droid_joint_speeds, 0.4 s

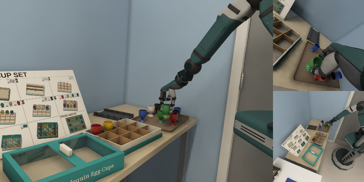R joints -36 27 117 -1 0, 489 331 116, 0 1 -100, 81 58 0, 22, tips 15 21 124, 15 71 125, 6 44 67. Torso joints 618. Base. Camera -521 615 354, 98 -13 -16, -12 -99 6

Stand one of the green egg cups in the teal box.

[-0.31, 0.10, -0.30, 0.21, 0.01, 0.93, 0.000, 0.000, 0.000, -0.001, -0.002, -0.002, 0.000, 0.000, -0.009, 0.000, 0.000, 0.000, 0.000]
